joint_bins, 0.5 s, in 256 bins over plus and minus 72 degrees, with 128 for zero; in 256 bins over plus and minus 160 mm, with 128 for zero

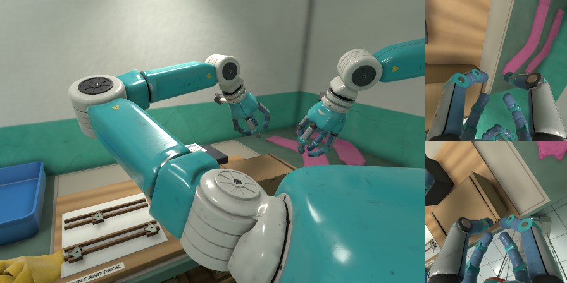R joints 133 30 -92 94 -66 58 46, 419 94 163, 24 30 -92, -69 -62 -39, 19, tips 0 -16 123, 16 0 123, 0 16 123, -16 0 123. L joints 97 79 -69 108 -72 62 56, 520 216 176, 38 -45 -81, 93 16 34, 36, tips 0 25 123, 25 0 123, 0 -24 123, -25 0 123. Torso joints 295. Base. Camera -200 258 415, 92 11 -37, 12 -99 0

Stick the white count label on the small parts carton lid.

129 128 129 130 123 113 147 18 128 124 130 134 128 131 128 133 131 123 128 131 103 163 142 140 149 101 43 72 128 128 128 128 128 128 128 128 128 128 128 128 128 128 128 128
